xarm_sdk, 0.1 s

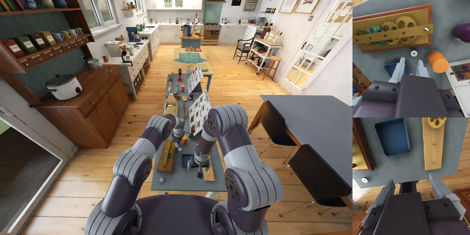R 325 -131 133, 0 0 -100, 0 -100 0, 94. L 520 -17 107, 0 -1 -100, 88 -47 0, 34. Base. Camera 25 -1 868, 72 0 -70, 0 -100 0
right.set_servo_cartesian([324.8, -131.2, 133.4, -180.0, 0.2, 0.0])
right.set_gripper_position(850)
left.set_servo_cartesian([520.4, -17.2, 106.6, 179.9, 0.4, 62.1])
left.set_gripper_position(305)
base.move(0.0, 0.0, 0.0)

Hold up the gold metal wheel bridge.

right.set_servo_cartesian([324.7, -131.2, 133.5, -180.0, 0.1, 0.0])
left.set_servo_cartesian([515.5, -7.9, 117.5, 180.1, 0.0, 52.8])
base.move(0.0, -0.1, 0.0)
